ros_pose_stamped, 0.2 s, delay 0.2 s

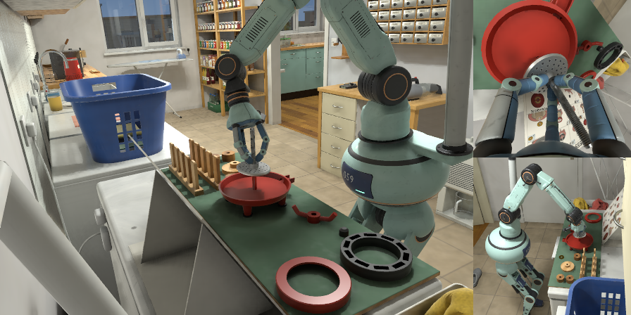R 448 54 137, 0 49 -87, -3 87 49, 13, tips 0 -16 145, 11 6 144, -13 8 145. Base. Camera 809 881 473, -33 -88 -34, -93 37 -6
pose: {position: {x: 0.4480, y: 0.0537, z: 0.1366}, orientation: {x: -0.014, y: 0.967, z: 0.253, w: 0.002}}
gripper: {position: 0.0127}
thumb: {thumb_x: 0.0000, thumb_y: -0.0156, thumb_z: 0.1451}
index: {index_x: 0.0108, index_y: 0.0061, index_z: 0.1438}
middle: {middle_x: -0.0129, middle_y: 0.0078, middle_z: 0.1452}
base: {forward: 0.0000, left: 0.0000, turn_left: 0.000}

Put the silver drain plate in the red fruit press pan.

pose: {position: {x: 0.4480, y: 0.0551, z: 0.0884}, orientation: {x: -0.014, y: 0.968, z: 0.252, w: 0.002}}
gripper: {position: 0.0000}
thumb: {thumb_x: 0.0000, thumb_y: -0.0091, thumb_z: 0.1424}
index: {index_x: 0.0049, index_y: 0.0029, index_z: 0.1413}
middle: {middle_x: -0.0046, middle_y: 0.0019, middle_z: 0.1404}
base: {forward: -0.0002, left: -0.0002, turn_left: 0.000}
